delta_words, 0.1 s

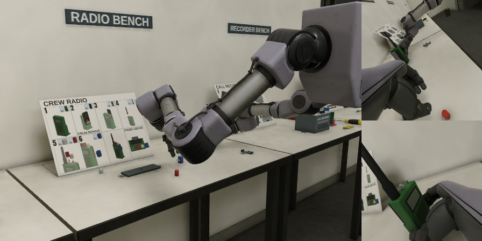R 106 385 1522, -70 50 -51, -59 -1 81, 54, tips 15 13 124, 24 82 125, 5 82 125, -12 43 55, -28 40 51. L -18 348 1203, 12 99 -2, -55 5 -84, 28, tips 15 -25 124, 22 -69 125, 5 -68 125, -11 -40 66, -27 -37 59. Base. Camera 1229, 0 19 98, 100 1 0

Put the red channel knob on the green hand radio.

R down 1 close 15t502534492i502484498m498482495r500500500l500500500 L left 14 down 4 near 20 tipnear 1 cw 1 tipleft 4 open 1t500500500i500500500m500500500r500500500l500500500 B500500500
